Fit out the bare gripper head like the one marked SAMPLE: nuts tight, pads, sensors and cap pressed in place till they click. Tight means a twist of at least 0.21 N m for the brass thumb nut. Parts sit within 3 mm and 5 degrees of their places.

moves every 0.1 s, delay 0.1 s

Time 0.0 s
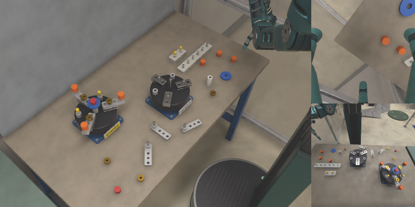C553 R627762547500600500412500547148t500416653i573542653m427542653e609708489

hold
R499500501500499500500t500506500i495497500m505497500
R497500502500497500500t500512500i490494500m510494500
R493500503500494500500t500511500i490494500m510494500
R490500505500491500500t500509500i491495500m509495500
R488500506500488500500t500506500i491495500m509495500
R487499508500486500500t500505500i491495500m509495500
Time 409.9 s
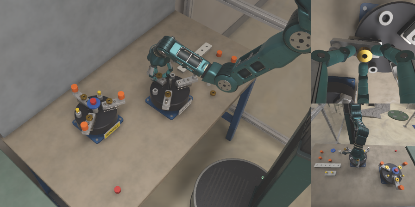C553 R506770496500600500548500412033t500476653i522513652m479512653e571720448

hold
R500501499
hold
hold
Rt500504500i497498500m504498500
Rt500505500i496498500m505497500
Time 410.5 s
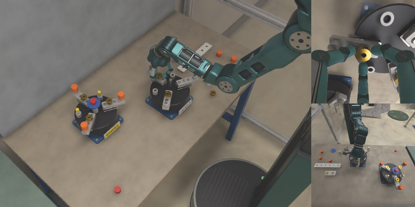C553 R506770496500600500550500414033t500476653i522513652m479512653e572721448

Rt500505500i496498500m505497500
Rt500500499i501500500m505497500
R500500500500504500500m505497499
R500500499500518500500m505497499
R500500499500532500500i499499500m501499500
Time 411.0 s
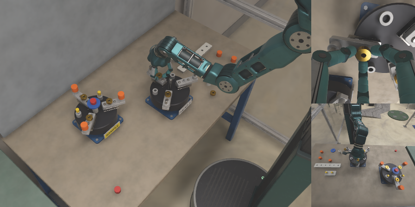C553 R506770496500600500546500411026t500477652i521512653m486508653e572721448

R500500500500538499500t500505499i494496498m505497498
R500500501500538499500t500510497i489494495m509495495
R501501500500538500500t500511496i489493495m510494494
R502500500500538500500m510494494
R502500499500538499500t500511495
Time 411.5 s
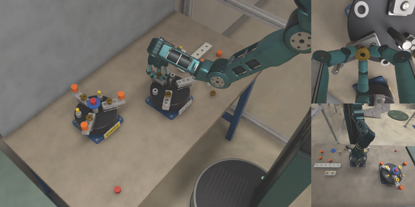C553 R506770496499600500480500402022t500477653i518510652m488507652e563716449

R502500498499539499500t500512494i489493494m511493493
R502500498499539499500t500514494i488492493m513492492
R503499497499534499500i487492493m514491492
R503499497499519499500i487491493
R503499496499506500500i487491493m514491491
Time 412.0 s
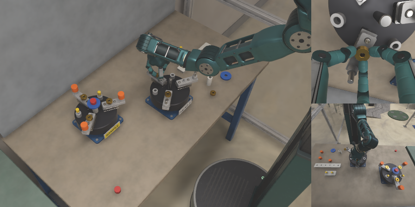C553 R506770497500600501425501434022t500478652i518510651m487507652e552706454

R503499496499501500500i487491493m514490491
Ri488491493m513490491
Ri488491493m513490491
R501499499500500500500i488491493m513490491
Ri488491493m513490491
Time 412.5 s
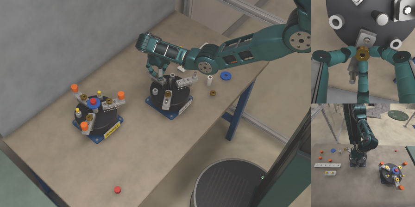C553 R506770497500600501423501436021t500478652i518510651m488507652e551704455

Ri488490493m513490492
Ri488490493m512490492
R501499500500500500500i488490493m512490492
Ri488490493m512490492
Rt500514494i488490493m512490492
